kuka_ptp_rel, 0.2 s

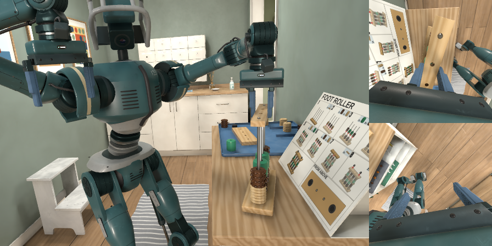R joints 17 119 19 123 -45 102 -141, 259 -326 345, 0 0 -100, 0 -100 0, 110. L joints 109 17 -97 67 -72 96 -19, 540 81 250, 0 0 -100, -94 -35 0, 33. Torso joints 406. Base. Camera 841 -560 408, -66 71 -25, 74 67 -7

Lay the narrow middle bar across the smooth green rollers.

L: PTP_REL {A1 -0.34, A2 0.12, A3 -0.14, A4 0.36, A5 -0.21, A6 -0.41, A7 0.17}
L: GRIP(0.0)
